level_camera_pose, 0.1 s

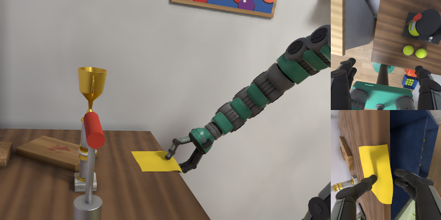R 86 430 916, -71 66 -24, 63 75 21, 38, tips 0 -28 145, 12 26 147, -12 28 146. L 175 137 147, 0 100 0, -44 0 90, 126, tips 0 75 145, 12 -74 147, -12 -74 147. Camera 426, 4 27 96, 99 -13 0
R521608479429566476563575521038t500500500i500500500m500500500 L544534287500600500456500590126t500500500i500500500m500500500

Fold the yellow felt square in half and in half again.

R522607479430567476563574522030t500504500i500495500m500497500
